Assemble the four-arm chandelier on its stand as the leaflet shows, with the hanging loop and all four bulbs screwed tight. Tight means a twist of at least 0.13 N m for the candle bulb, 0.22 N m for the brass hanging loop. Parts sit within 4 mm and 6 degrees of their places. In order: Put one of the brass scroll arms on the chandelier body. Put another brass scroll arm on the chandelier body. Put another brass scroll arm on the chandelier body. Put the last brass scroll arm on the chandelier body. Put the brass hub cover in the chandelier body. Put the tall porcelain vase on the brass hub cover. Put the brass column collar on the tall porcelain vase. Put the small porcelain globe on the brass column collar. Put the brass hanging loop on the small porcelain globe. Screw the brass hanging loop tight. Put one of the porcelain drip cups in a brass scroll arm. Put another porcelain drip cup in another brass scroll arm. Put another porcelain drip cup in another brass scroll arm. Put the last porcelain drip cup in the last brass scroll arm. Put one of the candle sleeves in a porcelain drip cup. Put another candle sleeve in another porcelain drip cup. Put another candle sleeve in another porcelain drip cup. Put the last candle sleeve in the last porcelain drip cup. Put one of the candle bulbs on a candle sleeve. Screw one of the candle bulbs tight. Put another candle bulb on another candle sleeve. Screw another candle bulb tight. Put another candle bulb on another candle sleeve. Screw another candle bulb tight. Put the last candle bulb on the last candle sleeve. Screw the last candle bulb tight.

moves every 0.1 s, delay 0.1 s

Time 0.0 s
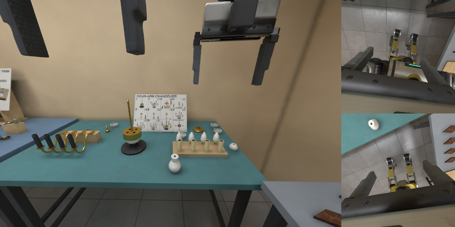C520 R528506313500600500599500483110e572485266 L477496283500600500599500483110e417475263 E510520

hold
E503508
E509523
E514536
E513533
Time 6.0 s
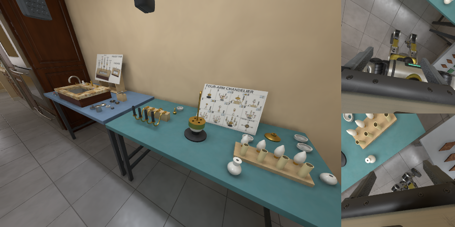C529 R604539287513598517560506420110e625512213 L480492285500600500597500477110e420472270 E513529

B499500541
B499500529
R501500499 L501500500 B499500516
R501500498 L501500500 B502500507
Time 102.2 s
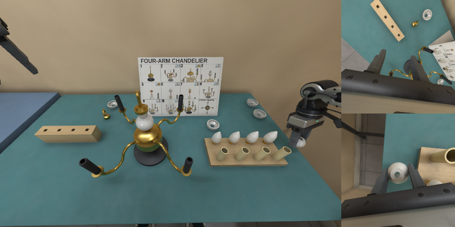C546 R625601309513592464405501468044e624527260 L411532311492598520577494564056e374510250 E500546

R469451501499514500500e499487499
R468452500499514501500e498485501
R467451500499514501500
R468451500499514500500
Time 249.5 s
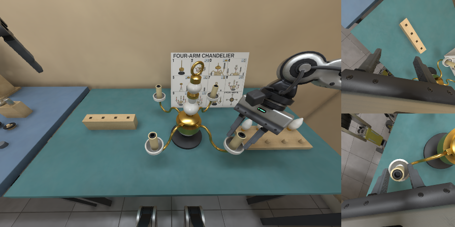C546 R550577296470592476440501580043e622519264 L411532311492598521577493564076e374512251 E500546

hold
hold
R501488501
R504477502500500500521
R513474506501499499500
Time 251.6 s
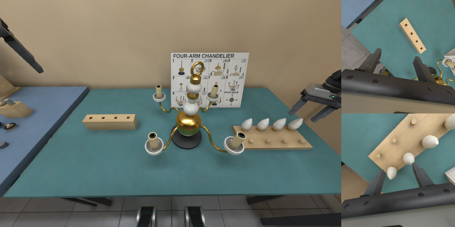C546 R635587330496600497410498544064e624525260 L411533311492597521577493564076e374512251 E500546

R523506511502496496500
R511504506
R503502502501499499500
hold
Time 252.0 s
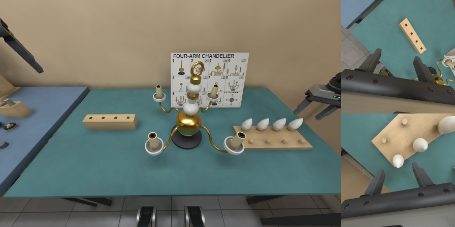C546 R644589334500600499408500540064e622526266 L411533311492597521577493564076e374512251 E500546

hold
R500507501500500500487
R500516501
R500523501e497503504
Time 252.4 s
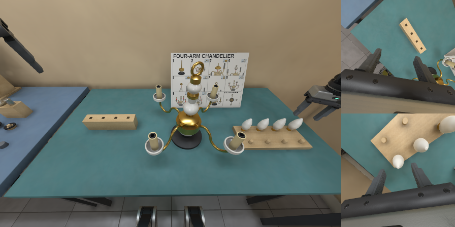C546 R644592334500600500408500539051e622526266 L411533311492597521577493564076e374512251 E500546

R500526500
R500526501
R500526500
R500522500501500500500
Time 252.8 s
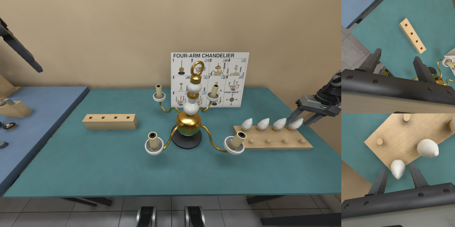C546 R644603334500600500408500539051e621528268 L411532311492597521577493564076e374512251 E500546

R500515500
R500507500
R500502500
hold
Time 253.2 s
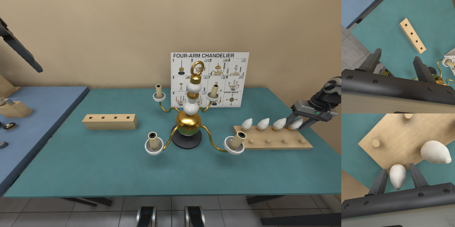C546 R644608334500600500408500539051e620531269 L411532311492597521577493564076e374512251 E500546

R500500500500500500460
R500500500500500500460
R500500500500500500466
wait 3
R500490500
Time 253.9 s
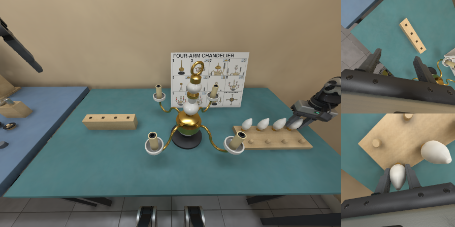C546 R644608334500600501408500539033e620531269 L411532311492597521577493564076e374512251 E500546

R499479500
R495467499500496500500
R490459498500490500500
R479459495499481500500
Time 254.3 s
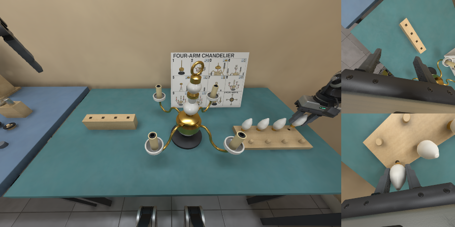C546 R643600334500600501407500537033e621528267 L411532311491597521577493564076e374512251 E500546

R468463492499472500500
R463465491500467500500
R463466491500466500500
R463467491499466500500
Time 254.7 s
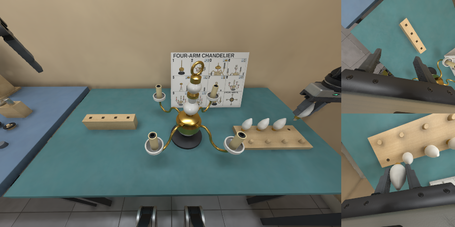C546 R630582331501600501400501499033e625523259 L411532311492598521577493564076e374512251 E500546

R462467491499466500500
R462469492499466501500e499490500
R462471491499466501500e498488502
R462474491499466500500
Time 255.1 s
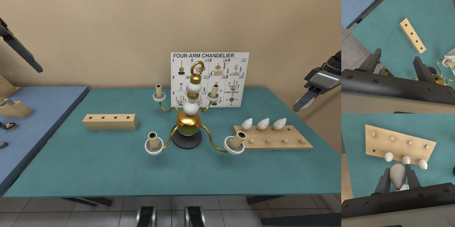C546 R614568327501600501414501450033e625520256 L411532311491597521577493564076e374512251 E500546

R462477491499467500500
R463480492499467501500
R463483492499467501500
R463486491500467500500
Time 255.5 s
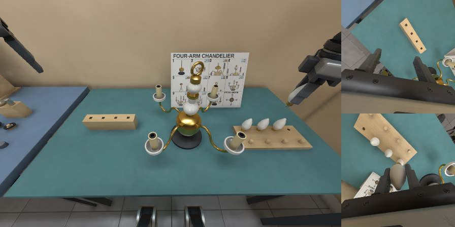C546 R598558323501600500450501414033e624517258 L411533311492597521577493564076e374512251 E500546

R463489491500466500500
R463492491499466500500
R463495492499467501500e492490512
R463497492500467501500e492491512
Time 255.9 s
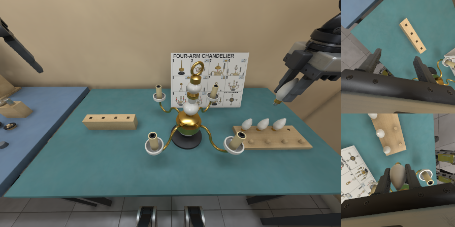C546 R581552319501600500500500400033e622514262 L411532311491597521577493564076e374512251 E500546

R463499491500467500500e490490514
R463500491500467500500
R463500492500467501500
R463500491499467501500
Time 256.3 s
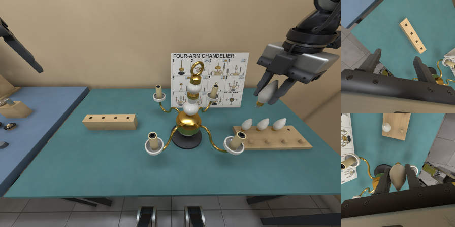C546 R565552315501600501549500413033e617509268 L411532311491597521577493564076e374512251 E500546

R463500491499467500500
R463500492500467500500
R463500491500467500500e482492519
R463500491500467501500e479491519
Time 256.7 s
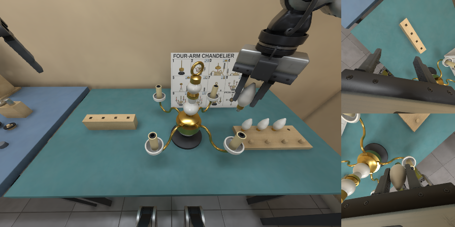C546 R548552311501600500586499448033e610507277 L411532311491597521577493564076e374512251 E500546

R463500492500467501500
R464500491500467500500
R463500491500467500500
R463500492499467500500
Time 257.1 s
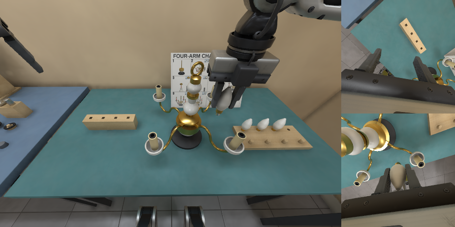C546 R532552307501600500600499497033e600504286 L411533311491597521577493564076e374512251 E500546

R463500492499466500500e470496518
R463500491500466501500
R463499491500467501500
R464500492500467500500
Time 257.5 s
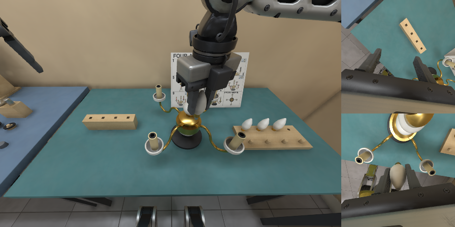C546 R515552303501600500588500548033e586502295 L411532311491598521577493564076e374512251 E500546

R463500492500467500500
R463500491500467501500e465500510
R464501491500467501500
R466504492500469501500
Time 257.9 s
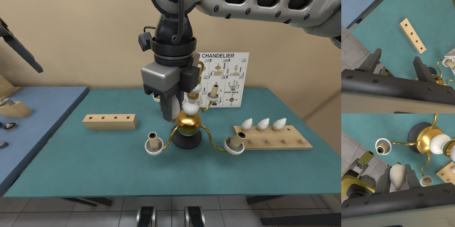C546 R499552300501600500553500585033e570503301 L411532311491597521577493564076e374512251 E500546

R469508493500472500500
R480513495500482500500
R491516498500492501500
R498511499
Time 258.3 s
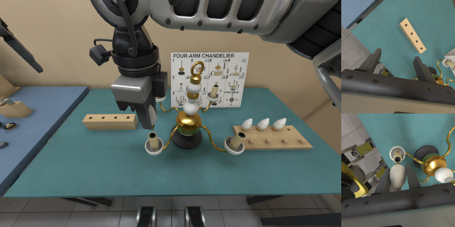C546 R486555297501600500516500599033e558506303 L411532311492597521577493564076e374512251 E500546

hold
hold
hold
R501501500500500499500
R502502500
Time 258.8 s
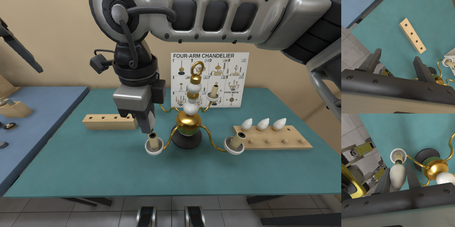C546 R486558296500600500514500599033e557508304 L411532311492597521577493564076e374512251 E500546

R502503500
R502503500
R502504500
R501505500
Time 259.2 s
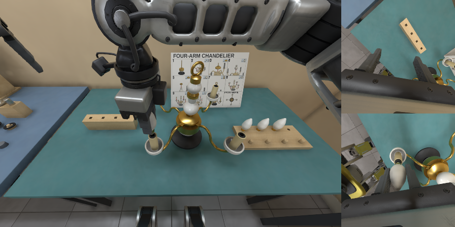C546 R486559296501600500514500599033e558508304 L411532311492597521577493564076e374512251 E500546

R500505500
R500504500501500500500
R500504500
R500504500
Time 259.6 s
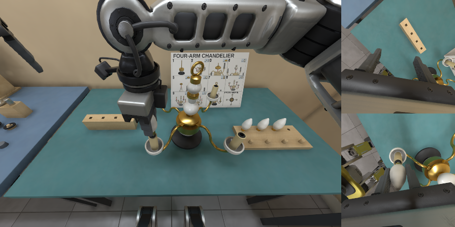C546 R487561296501600500514500599033e558509304 L411532311492597521577493564076e374512251 E500546

R500504501
R500504501
R500504501
hold
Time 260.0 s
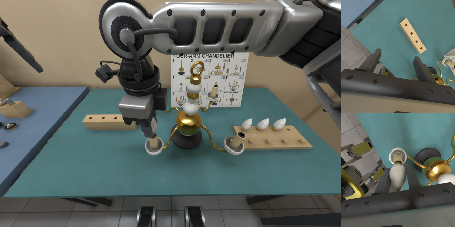C546 R486562296501600500514499599033e558510305 L411532311492597521577493564076e374512251 E500546

R500500501
hold
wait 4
R500500500500509500500
R500500500500519500500
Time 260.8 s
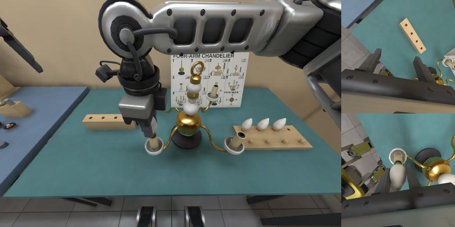C546 R486562296501600500516500599033e558510305 L411532311492597521577493564076e374512251 E500546

R500500500500535500500
R500501500500549500500
R500501500500554500500e500487496
R500501501500556500500
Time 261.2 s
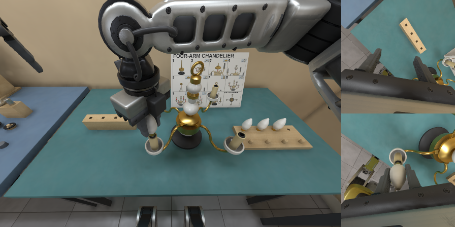C546 R486562296501600500569499573033e558508304 L411532311492597521577493564076e374512251 E500546

R500501501500556500500
R500501501500556500500
R500501501500556500500e500485494
R500501501500556500500
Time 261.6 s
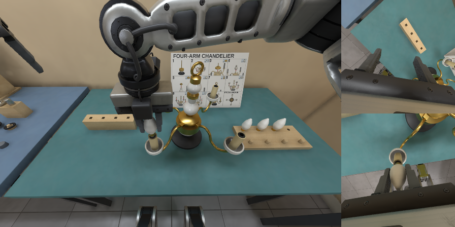C546 R486563296500600499600499496033e558503302 L411533311491597521577493564076e374512251 E500546

R500501501501556500500
R500501501501556500500
R500501501500556500500e498483491
R500501501500556500500
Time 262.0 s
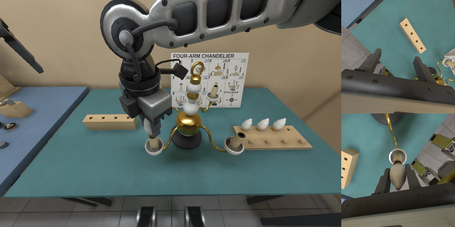C546 R486563296500600499563499422033e558496299 L411533311492597521577493564076e374512251 E500546

R500501500501556500500
R500501500501556500500
R500501500500556500500e494481487
R500501500501556500500
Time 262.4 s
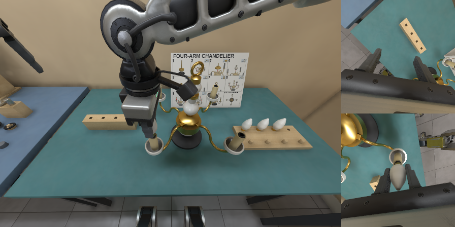C546 R486563296499600500482500402033e556489295 L411533311492597521577493564076e374512251 E500546

R500501500501556499500
R500501500500556500500
R500501500500556500500
R500501500500556499500e487481481
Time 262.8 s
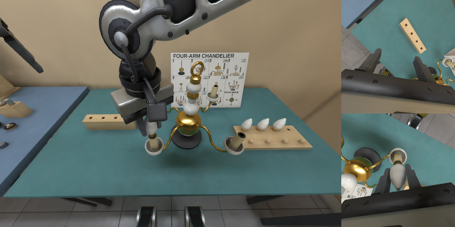C546 R486563296499600501414500450033e553481289 L411533311491597521577493564076e374512251 E500546

R500501500500556500500
R500501500500555500500
R500501500500555499500
R500501500500556499500
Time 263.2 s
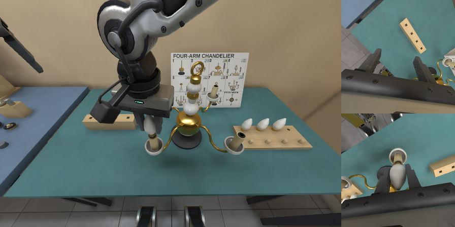C546 R486563296500600501405500532033e548473280 L411532311491597521577493564076e374512251 E500546

R500501500500556500500
R500501500500552500500e488493485
R500501500500532499500
R500501500500511499500
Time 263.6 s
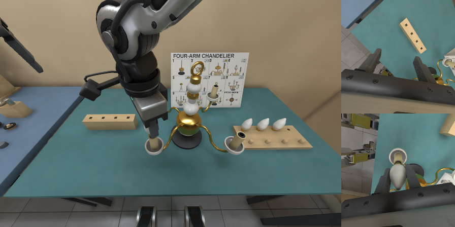C546 R487563296500600501456500590033e542468272 L411532311492597521577493564076e374512251 E500546

hold
hold
R500501500500495500514
R500501500500487500512
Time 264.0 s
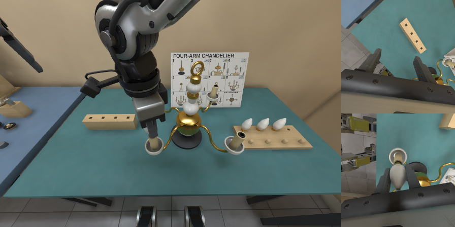C546 R487563296501600501459500591033e541468271 L411532311492597521577493564076e374512251 E500546

R500500500500470500500
R500500500500454500500
R500500500500447500500
R500500500500446500500
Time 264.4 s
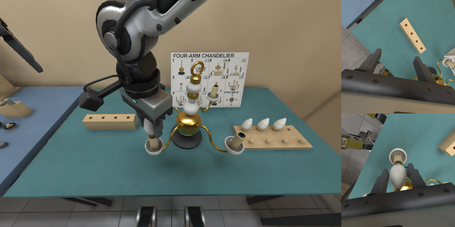C546 R487563296500600501419500558045e545470276 L411532311492597521577493564076e374512251 E500546

R500500500500446500500
R500500500500447500500
R500500500500447500500
R500500500500446500500
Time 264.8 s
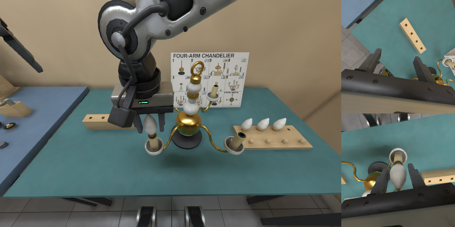C546 R486563296500600501402500480045e551477285 L411532311492597521577493564076e374512251 E500546

R500500500500446500500
R500500500500447500500
R500500501500447500500e505515511
R500500501500446500500
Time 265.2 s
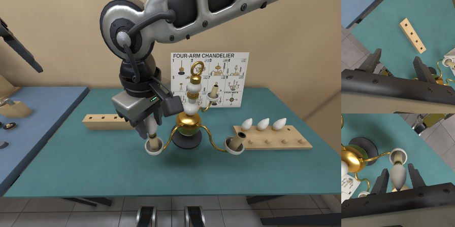C546 R487563296499600500448500415045e555486293 L411532311492597521577493564076e374512251 E500546

R500500500500446500500
R500501500500446500500
R499501500500446500500
R500500500500447500500e501513507
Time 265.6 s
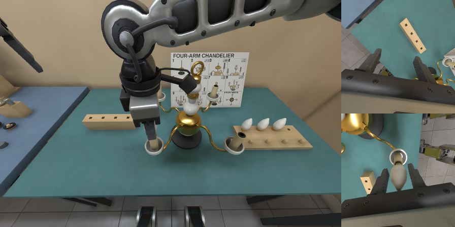C546 R487563296500600500528500404045e557493297 L411532311492597521577493564076e374512251 E500546

R500500500500447500500
R500500500500446500500
R500500500500446500500
R500500500500450500460e500510504
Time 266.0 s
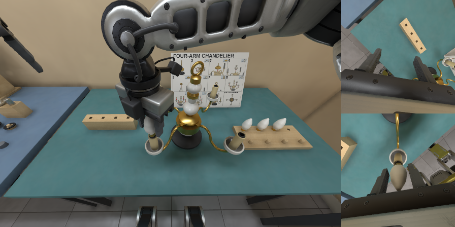C546 R486563296500600499589500455045e558500301 L411532311492597521577493564076e374512251 E500546

R500500500500471500460
R500500499500497500463
R500500499500525500500
R500500499500547500500
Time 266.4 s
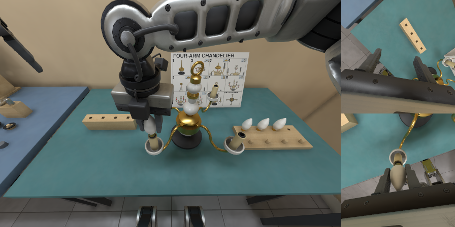C546 R486563296500600500598500481033e558502302 L411532311492598521577493564076e374512251 E500546

R500500499500555500500
R500500499500556500500e498484493
R499500500500556500500
R499500500500556500500
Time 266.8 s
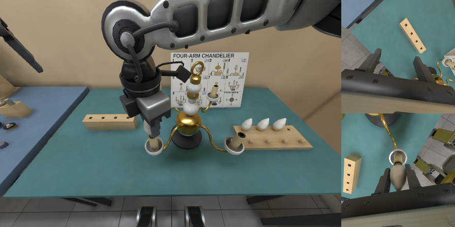C546 R487563296500600500552500415033e558497299 L411532311491597521577493564076e374512251 E500546

R499500500500556500500e496482490
R499500500500556500500
R499500500500556500500
R499500500500556500500
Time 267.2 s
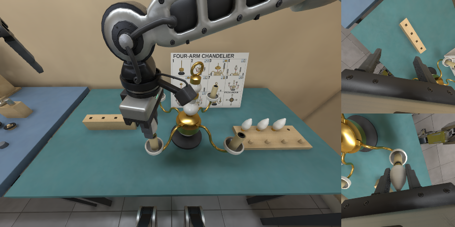C546 R487564296500600500470500405033e556490295 L411533311491597521577493564076e374512251 E500546

R499500501500556500500e492481485
R499500501501556500500
R499500501501556500500
R499500501501556500500
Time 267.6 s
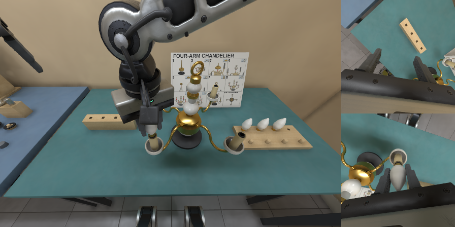C546 R487563296500600500408500460033e553481289 L411532311492597521577493564076e374512251 E500546

R499501501501556500500
R500501501500556500500
R500500501500556500500
R500501501501556500500e482484477
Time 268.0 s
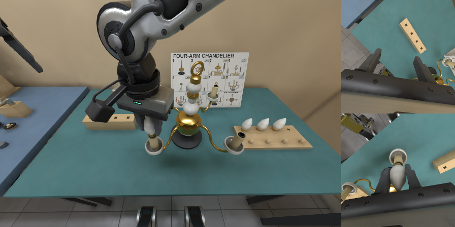C546 R486563296500600500410500543033e549475282 L411532311492597521577493564076e374512251 E500546

R500501501501556500500
R500501501500556500500
R500501501500556500500
R501501501500552499500e486494484
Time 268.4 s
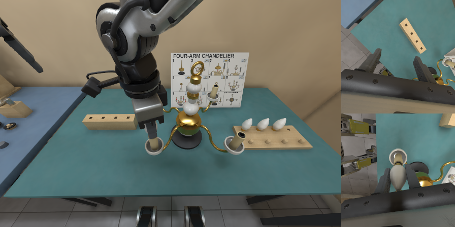C546 R486564296500600500474500597033e541468273 L411532311491597521577493564076e374512251 E500546

R501500500500532499500
R501500500500511500500e499500499
hold
hold
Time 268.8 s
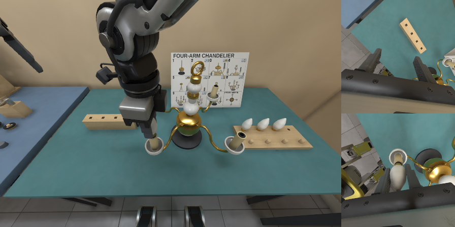C546 R486563296501600500514500599033e538467268 L411532311492598521577493564076e374512251 E500546

R501500500500495500515
R501500500500487500512
R501500500500470499500
R501500500500453499500
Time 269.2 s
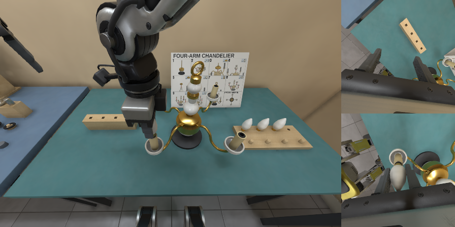C546 R486563296501600500499500600033e539467269 L411532311492597521577493564076e374512251 E500546

R501501500500445500500
R500500500500444501500
R499500500500444500500
R500500500500445500500
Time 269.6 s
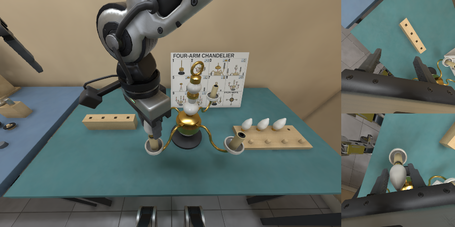C546 R486563296500600501426500567045e546472278 L411532311492597521577493564076e374512251 E500546

R500500500500445500500
R500500500500445500500
R500500500500445500500
R500500500500445500500
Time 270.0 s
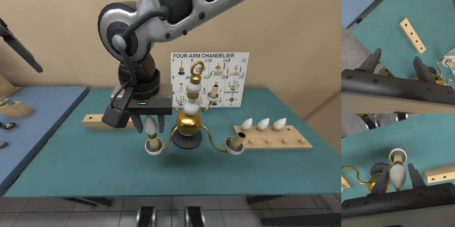C546 R486564296500600501401500489045e552479287 L411532311492597521577493564076e374512251 E500546

R501501500500444500500
R501500500500444500500
R500500500500445500500e505515511
R500500500500445500500
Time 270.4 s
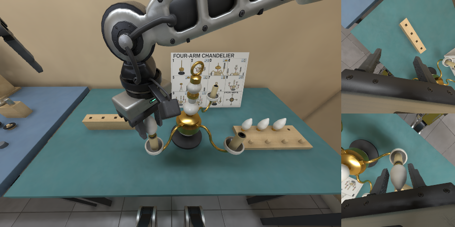C546 R487564296499600500443500418045e556488294 L411532311492597521577493564076e374512251 E500546

R500500500500445500500
R500501500500445500500
R500500500500444500500
R500500500500444500500e501513506
